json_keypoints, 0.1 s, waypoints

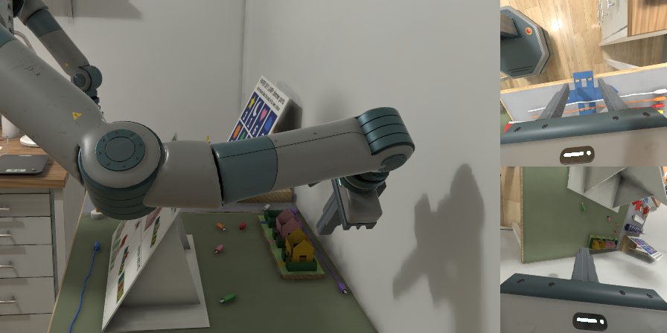R 690 -316 1022, -5 65 -76, -5 76 65, 0. L 222 590 857, 0 0 -100, 2 100 0, 70. Base. Camera 393 -1230 1412, 17 94 -29, 99 -16 5
{"right": {"points": [695.9, -393.9, 1112.6, 691.0, -323.3, 1015.1, 689.9, -308.2, 1028.1]}, "left": {"points": [221.5, 589.7, 977.1, 222.8, 635.2, 857.2, 220.6, 544.8, 857.0]}, "base": [0.0, 0.0, 0.000]}

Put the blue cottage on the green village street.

{"right": {"points": [696.0, -394.9, 1112.2, 691.0, -324.2, 1014.9, 689.9, -309.1, 1028.0]}, "left": {"points": [221.2, 590.6, 971.8, 222.4, 635.5, 851.7, 220.8, 545.2, 851.9]}, "base": [0.0, 0.2, 0.000]}
